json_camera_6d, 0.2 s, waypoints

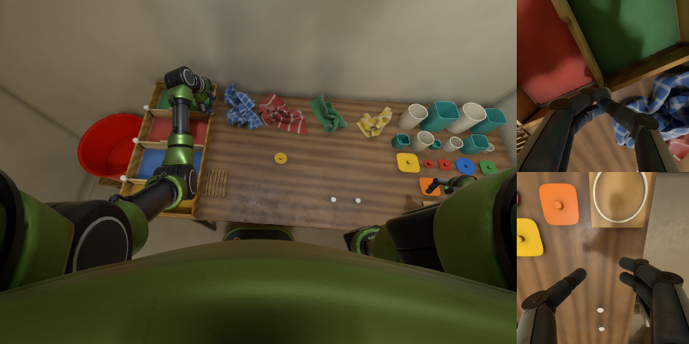R 609 97 724, 0 36 93, 2 93 -36, 45, tips 0 -32 146, 12 30 147, -12 30 147. L -216 -276 911, 0 35 94, 56 -78 29, 0, tips 0 1 142, 12 -1 144, -12 -1 144. Base. Head 0 69. Camera 837, 0 -36 -93
{"right": {"position": [0.609, 0.097, 0.724], "rotation": [1.000, -0.015, 0.008, 0.017, 0.933, -0.359], "gripper": 0.045, "thumb": [0.000, -0.032, 0.146], "index": [0.012, 0.030, 0.147], "middle": [-0.012, 0.030, 0.147]}, "left": {"position": [-0.216, -0.276, 0.911], "rotation": [-0.828, -0.523, 0.199, 0.560, -0.776, 0.290], "gripper": 0.000, "thumb": [0.000, 0.001, 0.142], "index": [0.012, -0.001, 0.144], "middle": [-0.012, -0.001, 0.144]}, "base": [0.000, 0.000, 0.000], "head": [0.000, 1.200]}

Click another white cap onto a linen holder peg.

{"right": {"position": [0.609, 0.095, 0.725], "rotation": [1.000, -0.028, 0.004, 0.027, 0.932, -0.362], "gripper": 0.045, "thumb": [0.000, -0.032, 0.146], "index": [0.012, 0.030, 0.147], "middle": [-0.012, 0.030, 0.147]}, "left": {"position": [-0.215, -0.274, 0.916], "rotation": [-0.828, -0.523, 0.201, 0.560, -0.773, 0.297], "gripper": 0.000, "thumb": [0.000, -0.016, 0.131], "index": [0.012, 0.012, 0.137], "middle": [-0.012, 0.013, 0.137]}, "base": [0.000, 0.000, 0.000], "head": [0.000, 1.199]}
